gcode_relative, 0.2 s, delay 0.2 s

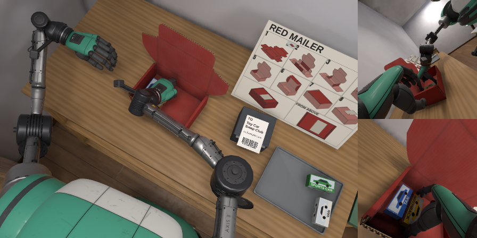R 565 148 29, 7 -1 -100, 99 -15 7, 93, tips 15 -7 125, 24 101 126, 6 101 125, -10 41 63, -22 40 57. L 530 336 151, 2 -58 -81, -3 81 -59, 44, tips 15 -18 124, 21 -76 125, 4 -77 126, -13 -77 121, -27 -79 109. Base. Camera 200 -77 960, 31 13 -94, 43 -90 2

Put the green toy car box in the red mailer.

T1 G91 G1 X-0.7 Y-0.6 Z23.1 A0.0 B0.0 C0.0 S93.1
T1 M100 (ring) 0.1 -0.3 1.1
T1 M100 (little) 0.6 -0.7 1.1
T2 G91 G1 X0.0 Y0.0 Z0.0 A0.0 B0.0 C0.0 S44.4
